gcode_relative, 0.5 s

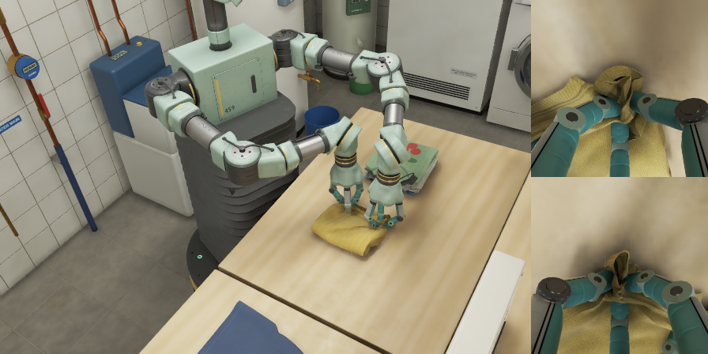R 500 94 817, 10 -3 -99, 92 38 8, 9, tips 0 -12 145, 7 6 146, -14 8 145. L 613 121 818, 2 -10 -100, 91 41 -2, 9, tips 0 16 145, 2 -3 146, -15 -8 144. Base. Camera 1344 -623 1900, -66 36 -65, 55 83 -9

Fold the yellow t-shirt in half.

T1 G91 G1 X0.4 Y-1.6 Z16.2 A0.0 B0.0 C0.0 S0.0
T2 G91 G1 X0.6 Y0.1 Z16.4 A0.0 B0.0 C0.0 S0.0
